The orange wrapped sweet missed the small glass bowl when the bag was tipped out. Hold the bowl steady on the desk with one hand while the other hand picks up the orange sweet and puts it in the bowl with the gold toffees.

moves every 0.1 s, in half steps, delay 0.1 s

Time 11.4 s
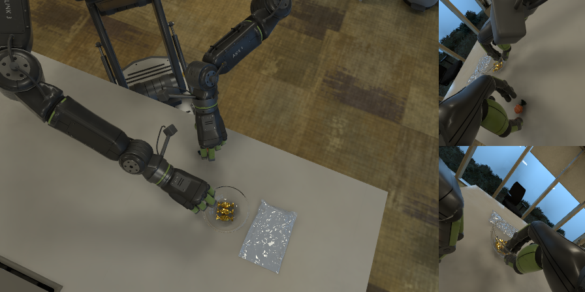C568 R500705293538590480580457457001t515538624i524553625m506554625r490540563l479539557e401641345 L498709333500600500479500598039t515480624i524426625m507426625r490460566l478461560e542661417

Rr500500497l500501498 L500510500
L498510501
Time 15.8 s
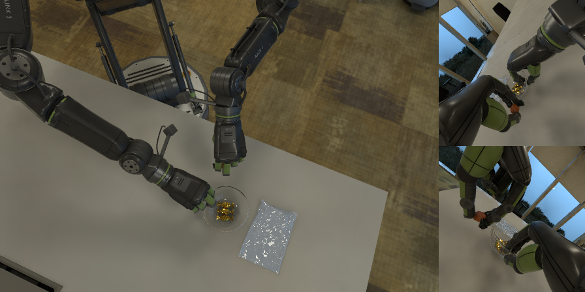C568 R500705293538590480580457457001t515538624i524553626m506554625r490542558l478541552e401641345 L509694315501599485494515599014t515470624i523442626m506440625r490459560l479460554e544652413

L517498402485512500500
L509516409
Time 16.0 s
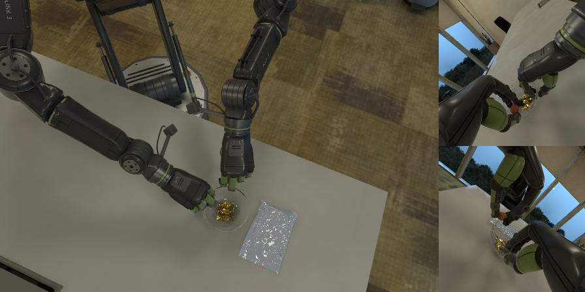C568 R500705293538590480580457458001t515538624i524553626m506554625r490542558l478541552e401641345 L513692304500597477502523597014t515470624i523442626m506440625r490459560l479460554e541650408

L502540432497500499500
L496556459
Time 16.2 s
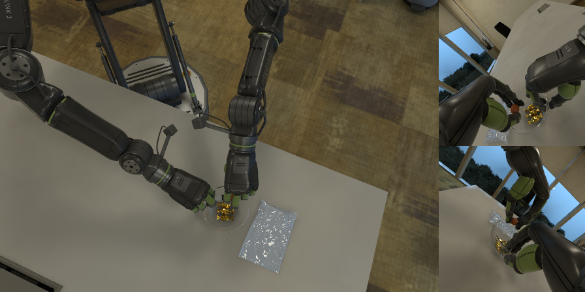C568 R500705293538590480580457458001t515538624i524553626m506554625r490542558l478541552e401641345 L515693291498596473505527596014t515470624i523442626m506440625r490459560l479460554e533648401

L495556485
L493548498
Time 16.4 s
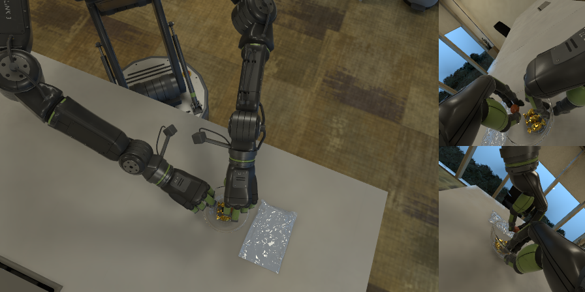C568 R500705293538590480580457458001t515538624i524553626m506554625r490542558l478541552e401641345 L515699285499596473505527596014t515470624i523442626m506440625r490459560l479460554e526649397

L492536502
L493526504
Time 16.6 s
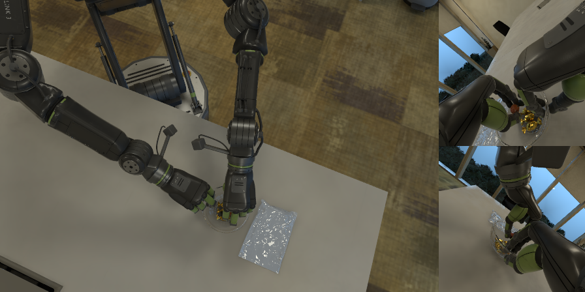C568 R500705293538590480580457458001t515538624i524553626m506554625r490542558l478541552e401641345 L514705285499596473505527596014t515470624i523442626m506440625r490459560l479460554e522651395

hold
L497502505
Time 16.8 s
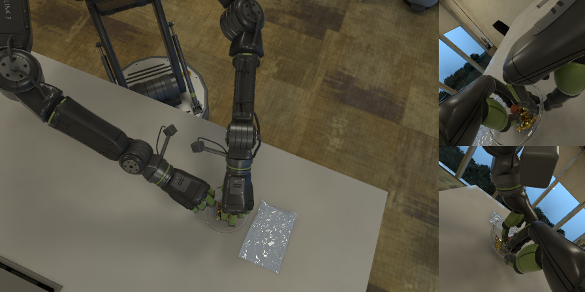C568 R500705293538590480580457458001t515538624i524553626m506554625r490542558l478541552e401641345 L514708285499596473505527596014t515470624i523442626m506440625r490459560l479460554e520652395

hold
hold
hold
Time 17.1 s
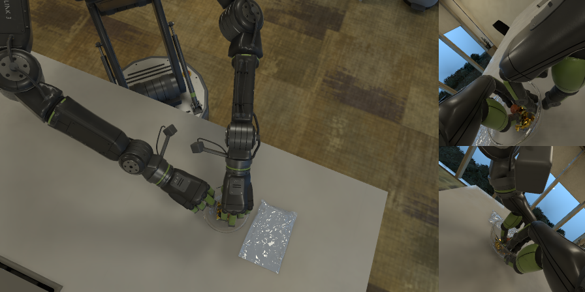C568 R500705293538590480580457458001t515538624i524553626m506554625r490542558l478541552e401641345 L514708285499596473505527596014t515470624i523442626m506440625r490459560l479460554e520652395

hold
L495496506
L496496508
hold
